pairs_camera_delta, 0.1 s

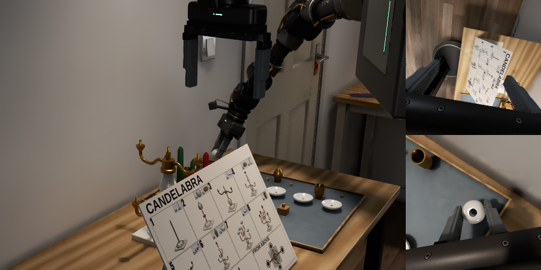R 47 56 1924, -45 88 17, -25 -30 92, 36. L 32 -77 891, -3 95 30, -83 -19 52, 110. Camera 1507, 3 -95 -31

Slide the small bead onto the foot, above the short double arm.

R: position x=+2 y=-9 z=-21 grip=-11 | L: position x=+0 y=+0 z=-1
